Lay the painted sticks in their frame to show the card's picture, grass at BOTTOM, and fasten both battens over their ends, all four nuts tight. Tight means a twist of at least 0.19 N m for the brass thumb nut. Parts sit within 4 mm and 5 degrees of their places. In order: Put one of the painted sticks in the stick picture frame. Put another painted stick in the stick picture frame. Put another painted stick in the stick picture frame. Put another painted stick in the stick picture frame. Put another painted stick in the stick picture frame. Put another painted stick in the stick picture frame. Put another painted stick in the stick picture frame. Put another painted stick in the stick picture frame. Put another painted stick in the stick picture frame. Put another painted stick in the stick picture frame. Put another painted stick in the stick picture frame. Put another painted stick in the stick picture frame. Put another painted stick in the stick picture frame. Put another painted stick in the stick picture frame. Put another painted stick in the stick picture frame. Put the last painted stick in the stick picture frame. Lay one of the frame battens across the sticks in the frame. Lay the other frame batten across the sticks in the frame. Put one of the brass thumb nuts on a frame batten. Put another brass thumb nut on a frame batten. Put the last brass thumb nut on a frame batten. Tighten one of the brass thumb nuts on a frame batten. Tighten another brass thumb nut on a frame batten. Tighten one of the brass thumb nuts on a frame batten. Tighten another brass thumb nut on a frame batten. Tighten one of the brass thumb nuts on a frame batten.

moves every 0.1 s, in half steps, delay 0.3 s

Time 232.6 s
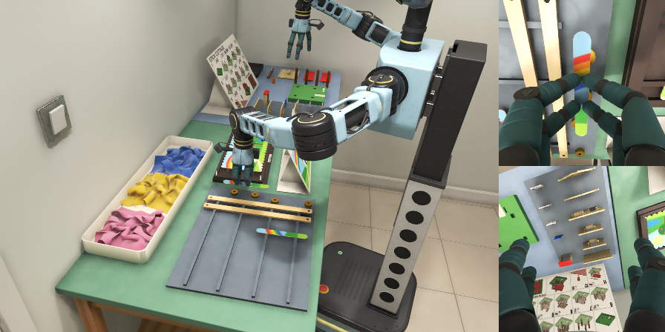C534 R550617646501600500453500412112t519434631i519566631m481566631r481434631e619594656 L495678504502600500517500598001t519509629i519491629m481491630r481508629e537601440

L475500570
L479500552
L486500536
hold
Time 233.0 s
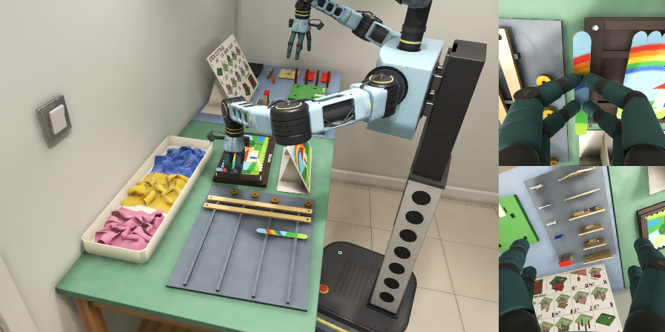C534 R550617646501600500453500412112t519434631i519566631m481566631r481434631e619594656 L488678521502600499516501599001t519509629i519491629m481491630r481508629e526602456

hold
hold
hold
L511506513508498510500
